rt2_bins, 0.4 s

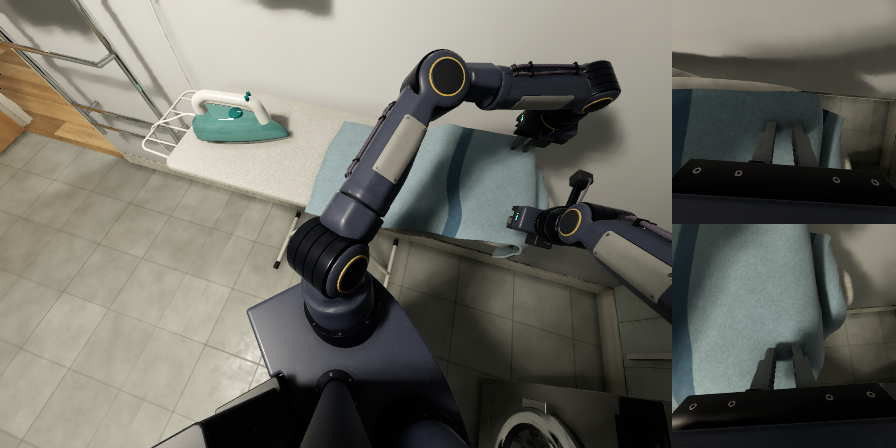R 502 113 973, 35 36 -87, 71 -70 0, 20. L 672 281 973, 18 18 -97, 71 -71 0, 20. Camera 2 57 1533, 20 39 -90, 89 -46 0

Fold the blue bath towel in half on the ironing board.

0 114 141 164 128 127 126 115 114 142 164 128 128 128 73
